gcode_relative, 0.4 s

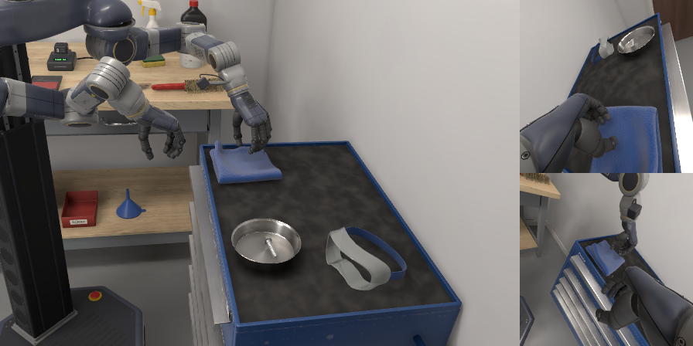R 366 82 128, 0 0 -100, 34 94 0, 29, tips 15 25 125, 21 68 125, 4 69 125, -12 69 121, -27 70 109. L 455 318 80, -1 0 -100, -99 14 1, 31, tips 15 -24 125, 21 -70 125, 4 -69 125, -12 -70 122, -28 -72 109. Camera 1102 -682 740, -43 73 -53, 83 55 8

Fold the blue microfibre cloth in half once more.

T2 G91 G1 X54.1 Y2.5 Z-3.6 A-0.1 B0.1 C-24.3 S30.9
